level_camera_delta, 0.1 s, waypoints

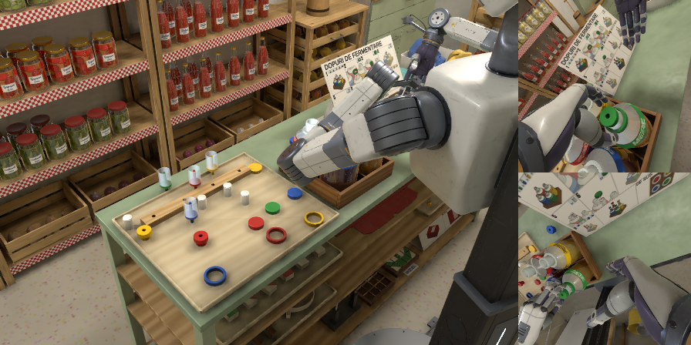R 489 693 1407, -48 33 -81, -1 92 39, 96, tips 15 -12 123, 21 106 124, 4 106 125, -13 107 122, -28 104 102. L 345 750 1259, 3 100 1, 3 1 -100, 64, tips 15 -7 124, 24 -87 125, 6 -86 125, -10 -40 66, -22 -39 60. Base. Camera 963, 0 61 80, 100 0 0

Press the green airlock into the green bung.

R499500501 L500461500500500500501t500500500i500500500m500499500r500500499l500500500 B500500500
